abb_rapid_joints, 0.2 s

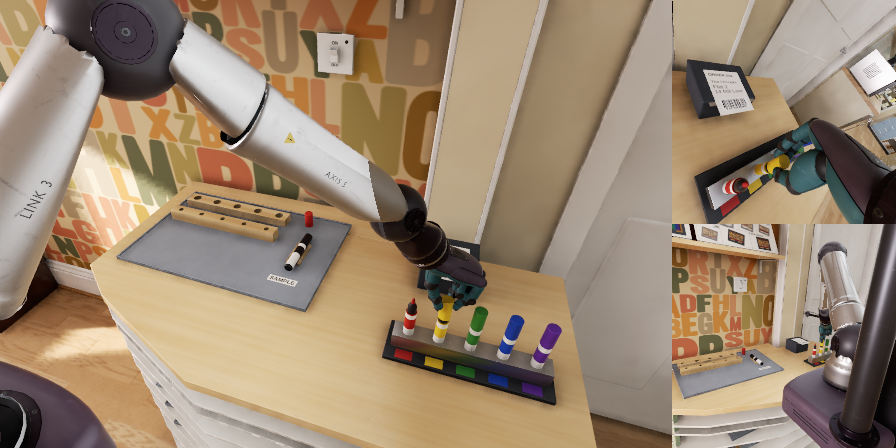R joints 30 47 -17 86 -2 13 18, 514 -431 141, -4 -3 -100, 57 -82 0, 12, tips 14 32 124, 24 58 126, 6 60 125, -10 43 56, -22 42 51. Torso joints 705. Base. Camera 18 -400 643, 76 26 -59, 32 -95 0
MoveAbsJ [29.8,47.3,-17.1,85.9,-1.9,12.6,18.3], vmax, fine, tool0;
g_MoveTo 12.1;
Set_thumb [14.3,31.6,124.2];
Set_index [24.0,57.6,126.2];
Set_middle [5.5,59.8,124.8];
Set_ring [-10.0,43.2,55.7];
Set_little [-21.7,41.7,50.9];
Set_torso [705.1];
Set_base [0.0,0.0,0.0];

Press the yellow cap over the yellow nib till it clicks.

MoveAbsJ [29.6,48.1,-17.3,85.9,-1.8,11.8,18.5], vmax, fine, tool0;
g_MoveTo 0.0;
Set_thumb [17.1,49.5,118.3];
Set_index [21.3,44.8,121.3];
Set_middle [6.1,52.9,121.3];
Set_ring [-10.1,43.5,55.5];
Set_little [-21.1,40.8,51.7];
Set_base [0.0,-0.2,0.0];
